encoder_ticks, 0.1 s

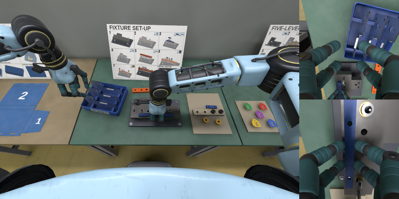R joints 89 24 -106 114 81 -75 91, 357 -28 77, 1 1 -100, 100 1 1, 12, tips 18 -13 131, 19 15 131, -19 14 131, -19 -14 131. L joints 126 68 -124 121 -79 84 48, 403 274 203, 0 -1 -100, 100 -1 0, 25, tips 19 21 131, 19 -21 131, -19 -21 131, -19 20 131. Torso joints 710. Base. Head 0 58. Camera 122 1 588, 53 0 -85, 0 -100 0
3058,2326,844,3349,2974,1194,3078,12,18,-13,131,19,15,131,-19,14,131,-19,-14,131,3485,2826,641,3427,1153,3001,2591,25,19,21,131,19,-21,131,-19,-21,131,-19,20,131,710,0,0,2048,2049,2710

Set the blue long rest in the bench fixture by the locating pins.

3058,2327,844,3349,2975,1194,3078,26,18,-25,131,19,26,131,-19,25,131,-19,-25,131,3480,2821,640,3417,1146,2999,2575,25,19,21,131,19,-21,131,-19,-21,131,-19,21,131,710,0,0,2048,2049,2710
